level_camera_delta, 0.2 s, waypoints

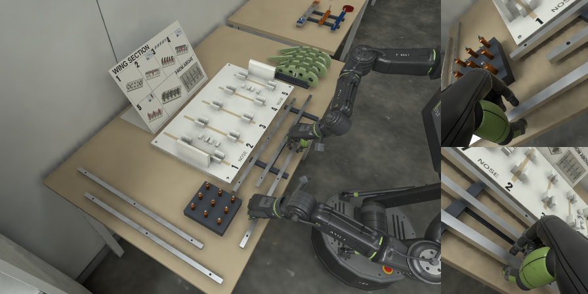R 287 870 679, 2 100 4, -86 0 51, 7, tips 15 30 125, 15 62 126, 6 43 74, -10 40 66, -22 39 60. L 133 879 414, 1 100 3, 87 0 -50, 11, tips 15 -29 124, 16 -66 125, 6 -43 75, -10 -40 67, -22 -39 60. Base. Camera 884, 0 78 62, 100 0 0

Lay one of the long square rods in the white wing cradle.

R500500500500500500493t500505500i501493500m500500500r500500500l500500500 L500500500500500500496t500497500i500502500m500500499l500500500
